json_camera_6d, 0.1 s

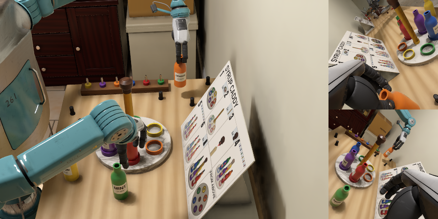R -80 107 1095, 4 77 64, 33 -61 72, 59, tips 15 10 124, 21 84 125, 4 84 125. L 55 -180 1544, 4 77 64, -17 -63 76, 14, tips 15 -31 124, 24 -60 125, 6 -60 125. Base. Camera 1026, -4 -77 -64
{"right": {"position": [-0.080, 0.107, 1.095], "rotation": [-0.942, -0.189, 0.278, 0.334, -0.613, 0.716], "gripper": 0.059, "thumb": [0.015, 0.010, 0.124], "index": [0.021, 0.084, 0.125], "middle": [0.004, 0.084, 0.125]}, "left": {"position": [0.055, -0.180, 1.544], "rotation": [-0.984, 0.139, -0.110, -0.173, -0.626, 0.761], "gripper": 0.014, "thumb": [0.015, -0.031, 0.124], "index": [0.024, -0.060, 0.125], "middle": [0.006, -0.060, 0.125]}, "base": [0.000, 0.000, 0.000]}

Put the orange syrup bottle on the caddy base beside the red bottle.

{"right": {"position": [-0.080, 0.107, 1.095], "rotation": [-0.942, -0.189, 0.278, 0.334, -0.613, 0.716], "gripper": 0.060, "thumb": [0.015, 0.010, 0.124], "index": [0.021, 0.084, 0.125], "middle": [0.004, 0.084, 0.125]}, "left": {"position": [0.045, -0.166, 1.511], "rotation": [-0.997, 0.073, -0.030, -0.069, -0.637, 0.768], "gripper": 0.000, "thumb": [0.017, -0.049, 0.118], "index": [0.022, -0.050, 0.122], "middle": [0.006, -0.051, 0.121]}, "base": [0.000, 0.000, 0.000]}
